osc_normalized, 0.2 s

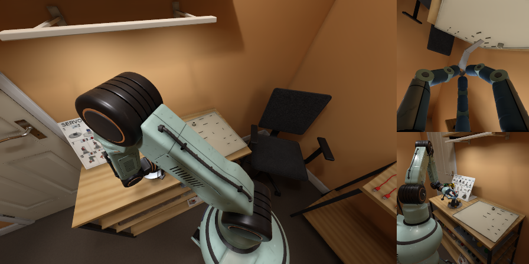R 343 -68 982, -5 -92 -40, 98 -13 18, 12, tips 0 -14 145, 12 7 145, -12 7 145. Base. Head -48 48. Camera 23 151 1553, 45 -50 -74, -74 -67 0

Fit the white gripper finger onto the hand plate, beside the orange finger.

[0.073, 0.062, 0.017, -0.110, 0.032, 0.180, 1.00, 0.000, 0.000, 0.000, 0.000, 0.000, 0.000, 0.000, 0.000, 0.000, 0.000, 0.000, 0.000, 0.000, 0.000]
